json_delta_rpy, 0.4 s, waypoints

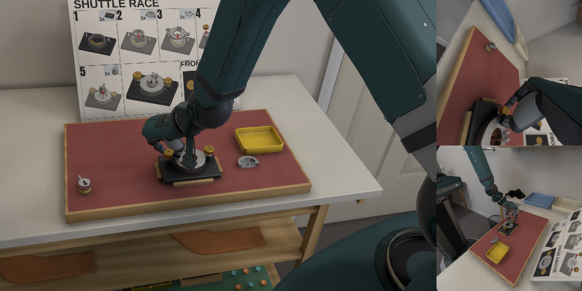R 613 43 77, 23 -34 -91, 83 56 0, 9, tips 17 29 124, 15 60 126, 7 45 62. Base. Camera -46 398 689, 63 -47 -62, -53 -84 9

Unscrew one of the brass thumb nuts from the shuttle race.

{"arm": {"position": {"x": -1.0, "y": -0.8, "z": 0.1}, "rotation": {"roll": 0.2, "pitch": 0.0, "yaw": 0.0}, "grip": 0.14, "thumb": {"thumb_x": -0.1, "thumb_y": -4.2, "thumb_z": -0.1}, "index": {"index_x": -0.3, "index_y": 4.4, "index_z": -0.4}, "middle": {"middle_x": -0.1, "middle_y": -0.5, "middle_z": 0.6}}, "base": {"forward": 0.1, "left": 0.0, "turn_left": 0.0}}
